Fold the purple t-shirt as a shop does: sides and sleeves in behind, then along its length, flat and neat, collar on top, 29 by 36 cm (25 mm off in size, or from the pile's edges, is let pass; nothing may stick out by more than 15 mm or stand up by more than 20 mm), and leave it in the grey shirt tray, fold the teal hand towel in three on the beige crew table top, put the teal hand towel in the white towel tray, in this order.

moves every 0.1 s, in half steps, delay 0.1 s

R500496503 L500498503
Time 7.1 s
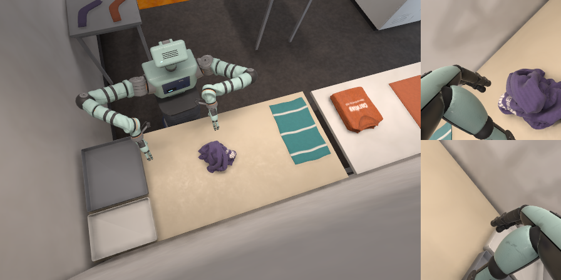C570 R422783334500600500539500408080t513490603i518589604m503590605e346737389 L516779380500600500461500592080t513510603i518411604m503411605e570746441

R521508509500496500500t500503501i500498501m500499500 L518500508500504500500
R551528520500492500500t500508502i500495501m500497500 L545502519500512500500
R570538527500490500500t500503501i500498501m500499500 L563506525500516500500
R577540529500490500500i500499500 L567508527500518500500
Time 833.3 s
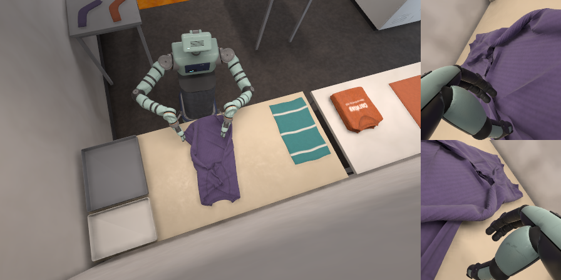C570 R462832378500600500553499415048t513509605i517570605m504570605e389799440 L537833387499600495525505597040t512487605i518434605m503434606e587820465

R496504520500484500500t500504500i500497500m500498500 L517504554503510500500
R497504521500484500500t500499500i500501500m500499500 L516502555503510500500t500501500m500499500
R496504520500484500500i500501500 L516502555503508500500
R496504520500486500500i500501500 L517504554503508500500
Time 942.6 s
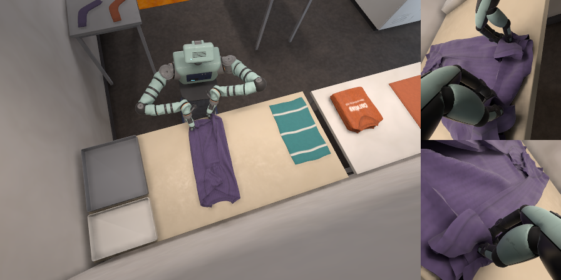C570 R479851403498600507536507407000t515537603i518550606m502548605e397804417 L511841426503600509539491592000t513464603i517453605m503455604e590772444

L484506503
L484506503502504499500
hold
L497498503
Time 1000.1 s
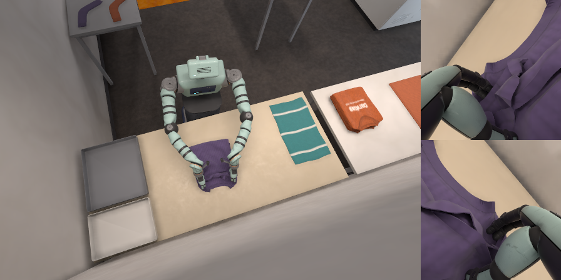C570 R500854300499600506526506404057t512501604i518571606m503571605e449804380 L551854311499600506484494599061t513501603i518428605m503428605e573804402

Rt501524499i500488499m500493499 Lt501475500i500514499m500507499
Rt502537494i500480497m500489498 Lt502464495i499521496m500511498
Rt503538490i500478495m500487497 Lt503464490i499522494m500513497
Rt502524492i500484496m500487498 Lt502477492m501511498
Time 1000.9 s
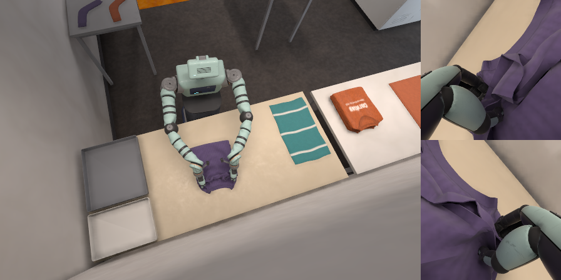C570 R500854300499600506526506404008t514533601i517552604m503555604e449804380 L551854311499600506484494599016t513471602i517445604m503440604e573804402

Rt499496502 Lt499518502i500491501
Rt499496501i500500501m500498500 Lt500512500i500497500
Rt499497501 Lt500508500
Rt500497501 Lt500498500i500503500m500502500
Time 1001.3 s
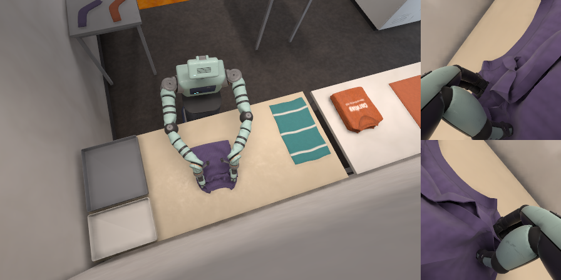C570 R500854300499600506526506404010t513529603i517552605m503553605e449804380 L551854311499600506484494599044t513491604i518434605m504434605e573804402

Rt500495501i500502500m500501500 Lt500490500i500504500
Rt500491501i500507500m500506500 Lt501476497i500511499m500506499
Rt499488501i500510500m500509500 Lt503466490i499518495m500510497
Rt499489501 Lt503470490i499518495m500511497
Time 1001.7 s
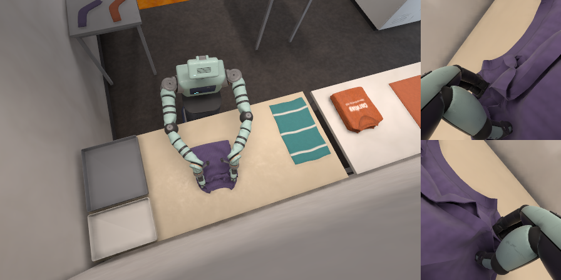C570 R500854300499600506526506404019t513525604i517556605m503556605e449804380 L551854311499600506484494599025t513477603i518442605m504438605e573804402

Rt500490501 Lt501486495i500510497
Rt500492501 Lt500500501i500503500m500503500
Lt500503502i500502501m500501501
Rt500500501i500498500m500498500 Lt499504502i500501501m500501501
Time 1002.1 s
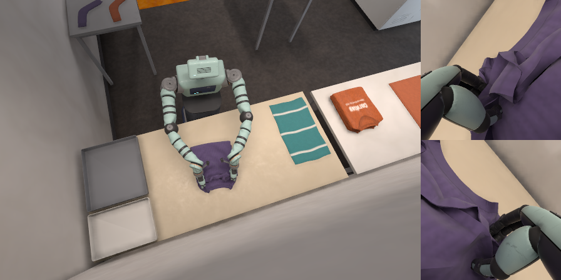C570 R500854300499600506526506404034t512516604i517562605m503562605e449804380 L551854311499600506484494599005t514465600i517448603m504446603e573804402

Rt501511498i500495499 Lt499505502i500499501m500499501
Rt502523494i500487497m501494498 Lt499510503i501495501m500496501
Rt503531489i500482495m501491497 L500498503t499513502i501492501m500494501
Rt502519493i500488497m500493498 Lt500512502
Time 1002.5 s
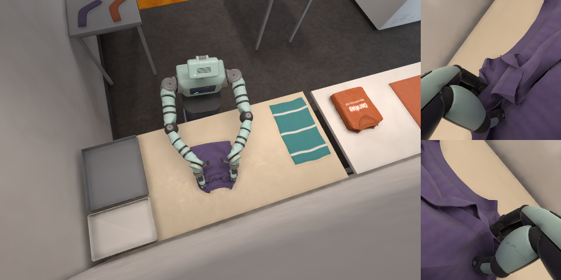C570 R500854300499600506526506404008t514533601i517551603m504556603e449804380 L551854311499600506484494599019t513475604i518444605m504443605e573804402

Rt501506499i500496500m500497501 Lt500510501
Rt500501500i500498500 Lt500507501
Rt500499501i500499500m500499501
Ri500499500 Lt500498500i500503500m500502500
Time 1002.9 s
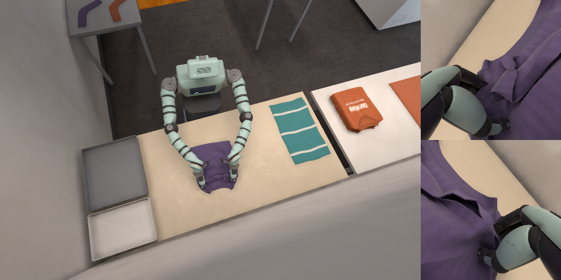C570 R500854300499600506526506404008t514532602i518552604m504555604e449804380 L551854311499600506484494599031t512484605i518440605m503440605e573804402

Rt499497501i500500501 Lt501492499
Rt499493502i500503501m500501500 Lt502480495i499511497m500505498
Rt499491502i500504501m500502501 Lt503470489i499517494m500509497
Rt499491502i500504501 Lt502478492
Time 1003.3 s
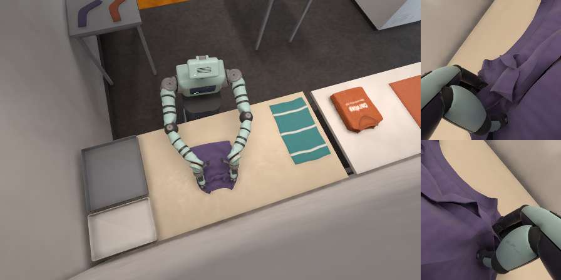C570 R500854300499600506526506404015t513528603i518555605m504555605e449804380 L551854311499600506484494599006t514467601i517451603m504445603e573804402

Rt500492501i500502500 Lt500492498i500505499m500504500
Rt500496501i500499500 Li500505499
Rt501506499i500495499m500497499 Lt501492498i500507499m500503500
Rt501515496i500490497m500495498 Lt500495499i500505499
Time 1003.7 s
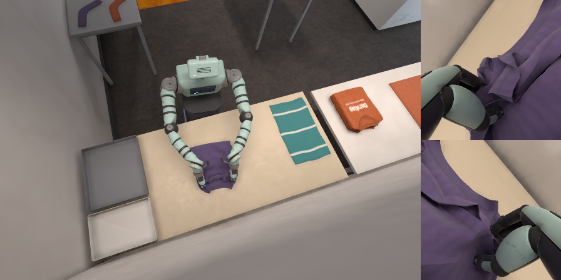C570 R500854300499600506526506404015t513526604i518554605m504555605e449804380 L551854311499600506484494599003t514465602i518451604m503448604e573804402

Rt502522492i499486495m500492497 Lt500498500i500503500m500502500
Rt503522491i499486495m500492497 Lt500497499i500504499m500502500
Rt503525487i499484493m500491496 Lt500495499i500505499
Rt504526486i500482492 Lt501492497i499507498m500504499
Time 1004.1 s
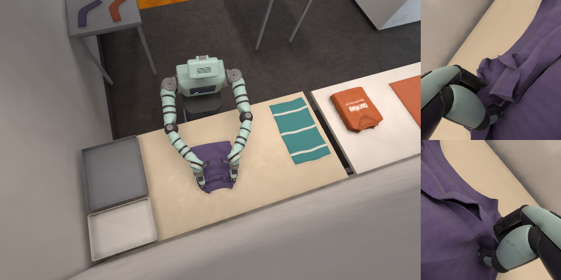C570 R500854300499600506526506404005t513532602i517549604m503551604e449804380 L551854311499600506484494599003t513466602i518451604m503449604e573804402

Rt504527486m501491497 Lt502481491i499514494m500507497
Ri502481492 Lt504473485i499520490m501511495
Rt505527485m501491497
Rt505528485i503480492m500490496
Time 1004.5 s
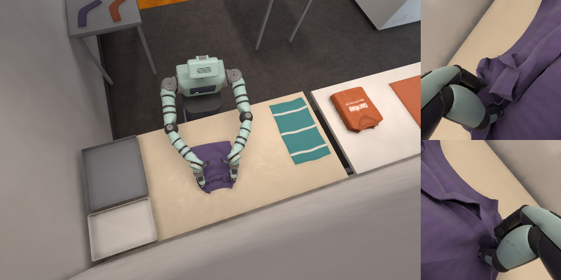C570 R500854300499600506526506404004t513533603i516549604m504550604e449804380 L551854311499600506484494599001t513465602i517451604m504452604e573804402

Rt504528484i501479490 Li500521490
Rt504529484m500490495 Lt504473484
Ri501479490m500490495 Lm499509496
hold
Lm500510496
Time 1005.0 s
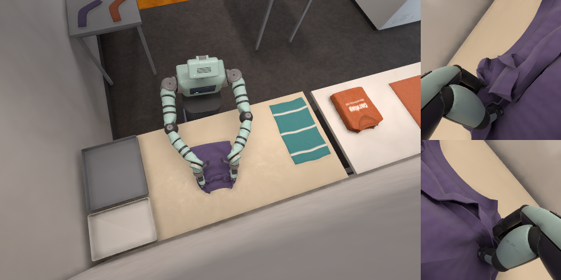C570 R499854300499600505526506404004t513533603i517549604m503549604e449804380 L551854311499600506484494599001t513465602i517451605m504452604e573804402

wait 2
Lt504472484i500522489
hold
R500492506 L500490506497500500500m500510495
R498482507496500498500 L499480508494500500500
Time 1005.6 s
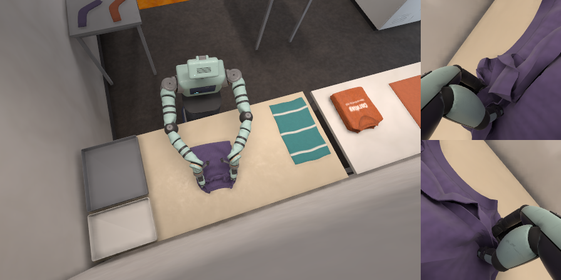C570 R499853300499600506526506404004t513533603i517549604m503549604e448804380 L551853311499600506484494599001t513465602i517451605m504452604e574804402

R499474508493500498500e485488497 L499474508494500500500
R497470508493500498500m501489496e487484498 L499470508494500500500e511486501
R497470508494500500500t504530483 L499470508493500498500e511484501
R498472510494500500500 L499474508493500498500
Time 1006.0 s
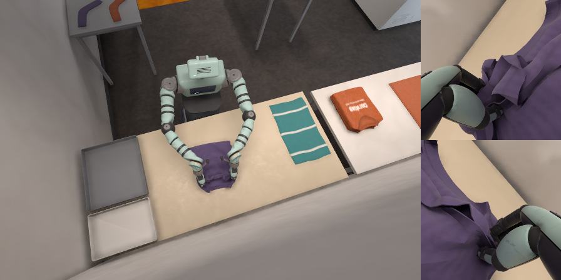C570 R499847301500600500526500403003t514533603i517549605m504548605e443801379 L551847312500600500484500599001t513465602i517451605m504452604e579801403

R497472508493500498500i499478489m500489494 L499474508494500500500
R498472507495500497500 L501472507494500500500
R498474507495500497500 L499472508494500500500
R498472507493500498500 L499472508494500500500
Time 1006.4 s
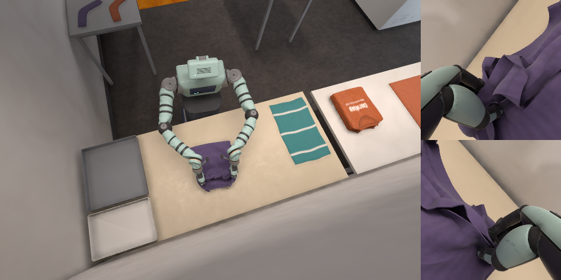C570 R499842301502600495526495404003t514533603i518549605m505548605e438799379 L551842313501600495484505599001t513464602i517451605m504452604e582799405

R498472507494500500500 L498474507494500500500
R498474507496500498500 L500474506494500500500
R498482507496500498500 L501480504494500500500
hold
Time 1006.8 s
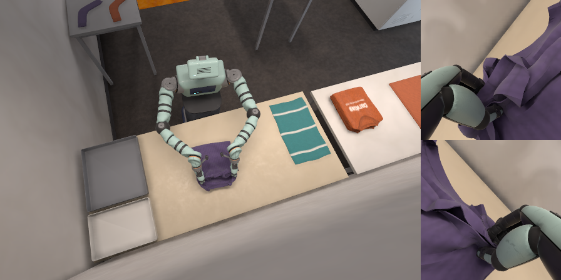C570 R499838302503600492526491404003t514533603i518549605m505548605e436797379 L551838313501600491484509598001t513464602i517451605m504452604e585797405

R500496503
hold
hold
L500496506
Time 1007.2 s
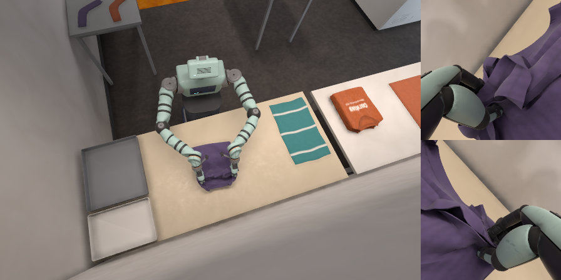C570 R499838302503600492526491404003t514533603i518549605m505548605e436797379 L551838313501600491484509598001t513464602i517451605m504452604e585797405

hold
R498496501
hold
hold
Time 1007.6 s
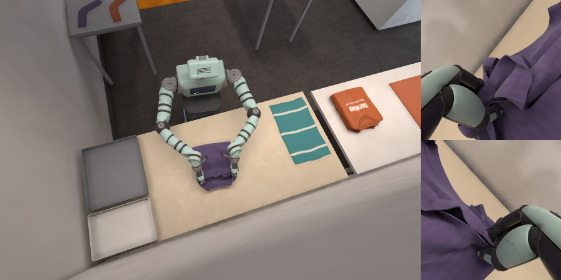C570 R499838302503600492526491404003t514533603i518549605m505548605e436797379 L551838314501600491484509598001t513464602i517451605m504452604e585797405

hold
hold
L500496503
R500496503
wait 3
R496480511494500500500 L498480510494500500500
R494464518490500498500 L496464517489500499500
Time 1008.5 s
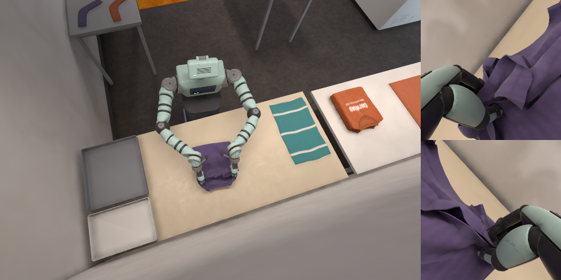C570 R499836302503599490526489404003t514533603i518549605m505548605e434796379 L550837314501599490484510598001t513464602i517451605m504452604e586797406

R494458521487500498500 L497458521487500498500
R493458519486500496500i498478489 L498458520487500498500
R494460518488500495500 L496458517487500498500
R496460517489500496500 L496460517487500498500
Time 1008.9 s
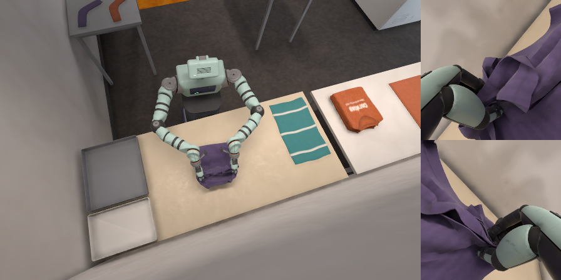C570 R497827306506598479525478406003t514533603i518549605m505548605e427793380 L550827318504598479485522596000t513464602i517451605m504452604e591794408

R495460515489500496500 L496460517487500498500
R493458516487500498500e483484504 L497458515487500498500
R494458518487500498500t503530483e485482505 L497458515489500499500
R496458517489500496500 L496460517489500499500
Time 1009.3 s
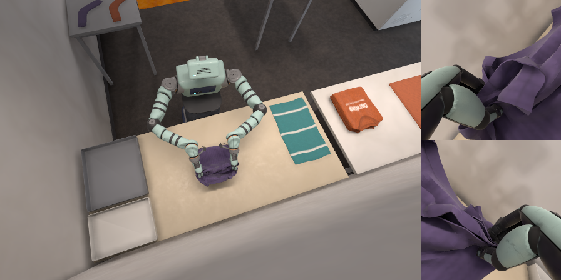C570 R496818309508595470525469408003t514533603i518550605m505548605e422790381 L549818320505595469485531594000t513464602i517451605m504452604e595791411

R495460515489500496500i498477489 L497460515487500498500
R496460514487500498500t503530483 L497460515487500498500
R496460514489500496500 L496460514489500499500e508486506
R497460515490500498500i498476488 L496458514489500499500e504482505
